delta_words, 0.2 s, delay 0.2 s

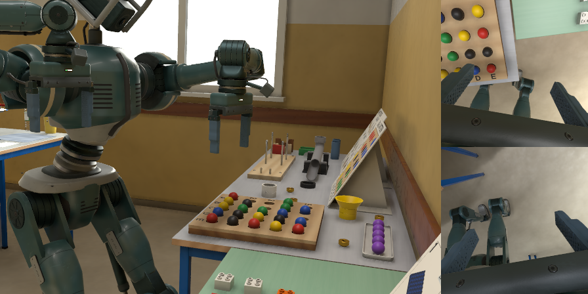R -313 129 952, 0 100 0, -59 0 -81, 110. L 29 184 1099, 0 100 0, -59 0 -81, 110. Base. Camera 431, 1 17 99, 100 -4 0

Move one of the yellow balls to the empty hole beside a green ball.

R right 0 L right 16 down 14 away 7 ccw 2 close 41
